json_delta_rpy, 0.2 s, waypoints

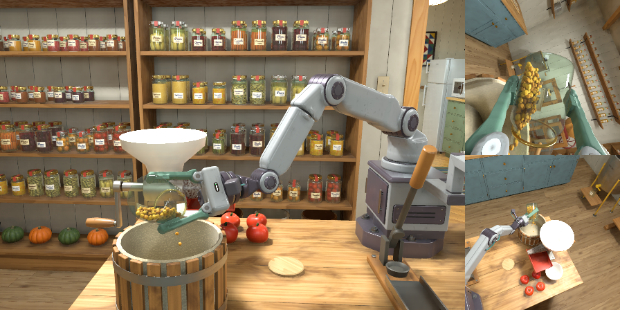R 589 406 250, 88 47 -6, 32 -50 81, 81. Camera 419 1051 487, 6 -97 -22, -100 -6 0

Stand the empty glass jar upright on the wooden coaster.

{"arm": {"position": {"x": 0.2, "y": -3.0, "z": 1.8}, "rotation": {"roll": 4.4, "pitch": 1.3, "yaw": 0.1}, "grip": 0.71}}
